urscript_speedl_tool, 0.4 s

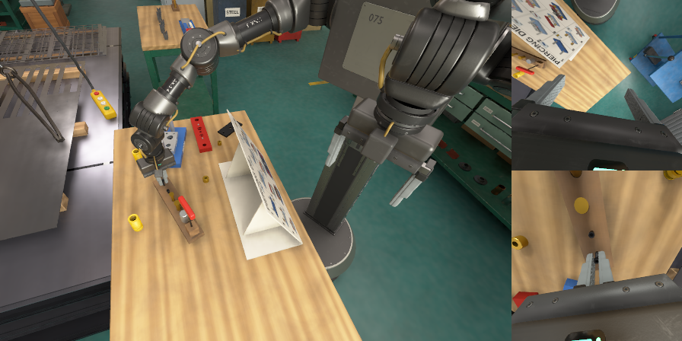R -290 738 572, 0 100 0, -80 0 -60, 9. L 200 317 270, 0 100 0, 75 0 -67, 110. Base. Camera 1635, 5 76 65, 100 -6 0

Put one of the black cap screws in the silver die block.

speedl(in_tool([-0.002, 0.001, -0.051, 0.00, 0.00, 0.00]), a=5) # right
rq_move(254) # right
speedl(in_tool([0.000, 0.000, 0.000, 0.00, 0.00, 0.00]), a=5) # left
rq_move(0) # left
set_base([0.000, 0.000, 0.000])
